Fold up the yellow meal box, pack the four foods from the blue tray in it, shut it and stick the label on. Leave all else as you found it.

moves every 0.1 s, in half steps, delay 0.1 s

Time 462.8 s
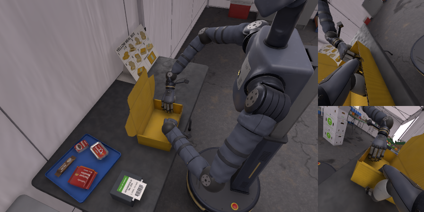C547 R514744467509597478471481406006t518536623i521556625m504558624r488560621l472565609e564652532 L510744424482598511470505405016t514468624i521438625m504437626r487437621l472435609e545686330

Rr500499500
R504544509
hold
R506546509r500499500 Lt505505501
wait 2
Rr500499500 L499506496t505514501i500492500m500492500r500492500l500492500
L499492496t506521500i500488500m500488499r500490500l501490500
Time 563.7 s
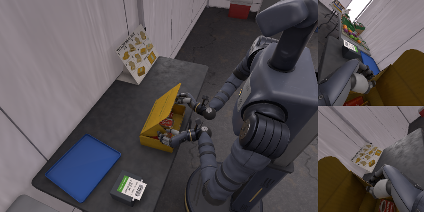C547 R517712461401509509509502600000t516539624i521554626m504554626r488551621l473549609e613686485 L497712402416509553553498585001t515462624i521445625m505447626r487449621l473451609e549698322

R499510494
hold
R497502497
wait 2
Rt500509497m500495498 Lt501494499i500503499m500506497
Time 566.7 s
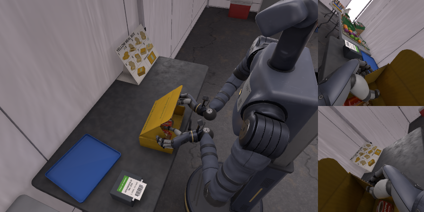C547 R518713461401509508508502600000t515538625i521553626m504553626r487552621l473549609e614686485 L499712401416509554554498584056t515489624i521418625m504418625r487417621l473415609e550698320

L532492480491506498500
L542490469483510498500e529496451
L540486463477512498500
L535486458474514494500
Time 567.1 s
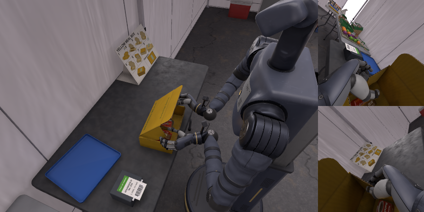C547 R517713461401509508508502600000t515538625i521553626m504553626r487552621l473549609e614686485 L505711397419514556557504582056t515489624i521418625m504418625r487417621l473415609e553698314

L524488457472516495500
L509490461470518495500
L494488468470518495500
L486488468470516495500
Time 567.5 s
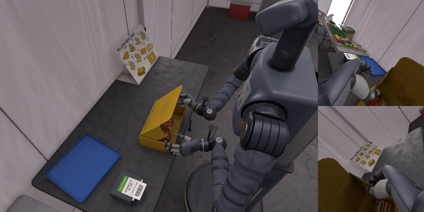C547 R517713461401508508508502600000t515538625i521553626m504553626r487552621l473549609e614686485 L510709387428532561568520570056t515489624i521418625m504418625r487417621l473415609e552691297

L484488467470516495500
L482488469470518495500
L479488472470518495500
L470488481470516495500e460460465
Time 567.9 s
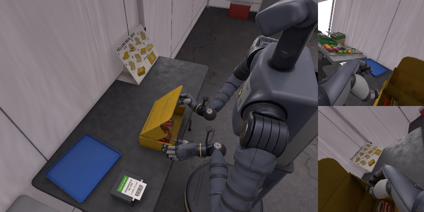C547 R517713461401508508508502600000t515538625i521553626m504553626r487552621l473549609e614686485 L507707382436547561577530557056t515489624i521418625m504418625r487417621l473415609e547685288

L462488489469516493500e456462474
L454486497469516493500e456466482
L449484502470516495500e454468489
L447482511470518495500
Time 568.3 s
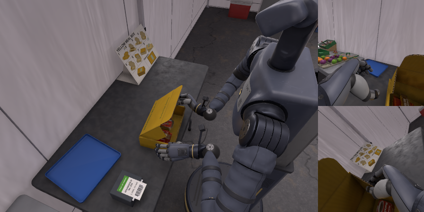C547 R517713461401508508508502600000t515538625i521553626m504553626r487552621l473549609e614686485 L498705379447565555585539536056t515489624i521418625m504418625r487417621l473415609e536675282

L451480518469518493500
Rt499510497r500499499 L455476528471516493500
L455472534472516495500
L454470538470518495500
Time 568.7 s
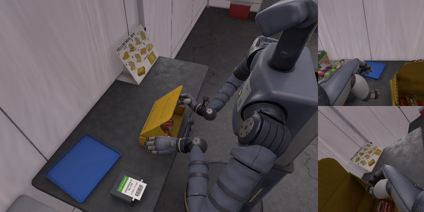C547 R517713461401509508508502600000t515538625i521553626m504553626r487552621l473549609e614686485 L489701382456577546590541518056t515489624i521418625m504418625r487417621l473415609e528672284

L457470542470518495500e451494543
L472470546477516498500e509546551
L483476529483510498500e581598558
L488480519485508498500e619616580
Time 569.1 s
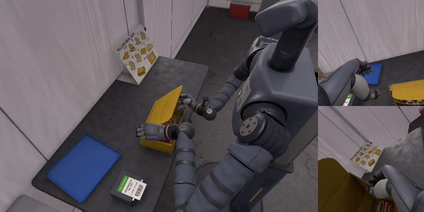C547 R517713461401509508508502600000t515538625i521553626m504553626r487552621l473549609e614686485 L481695392463586534592540497056t515489624i521418625m504418625r487417621l473415609e521674294

L486484512485506498500e625606605
Rr501500500 L494480524479506497500e571568612
L509470551474510496500e499526612
L525460574474514496500e461502609
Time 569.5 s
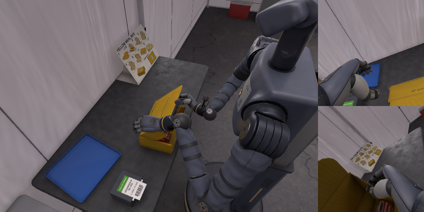C547 R518713461401508508508502600000t515538625i521553626m504553626r487552621l473549609e614686485 L479691396468591525592536487056t515489624i521418625m504418625r487417621l473415609e543695314

L537458581475514498500e457490608
L547460579481510499500
L552460576489506499500
Rr499501500 L558464568493502498500
